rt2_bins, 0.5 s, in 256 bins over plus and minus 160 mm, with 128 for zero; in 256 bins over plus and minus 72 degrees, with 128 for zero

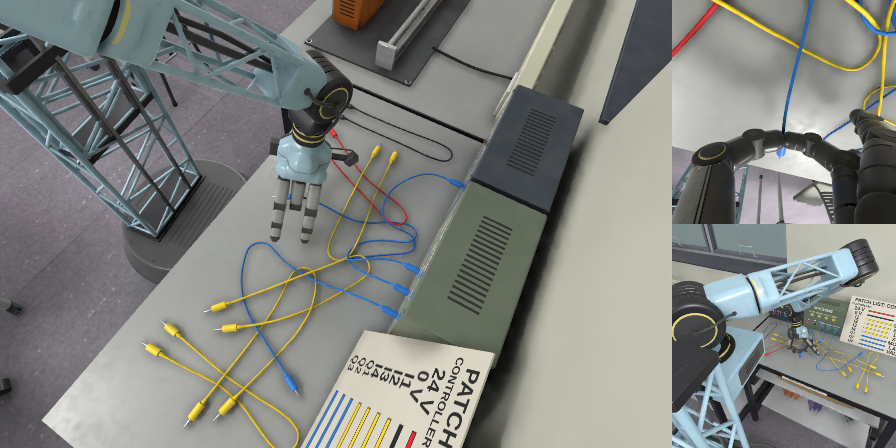R 592 -113 54, -14 -17 -97, 33 -94 12, 0, tips 0 -11 159, 30 94 176, 0 7 161, -30 103 173. Camera 811 -469 712, -15 44 -89, 93 37 3

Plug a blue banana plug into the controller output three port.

0 159 154 168 128 133 182 254 128 128 128 128 128 128 128 128 128 128 128 128
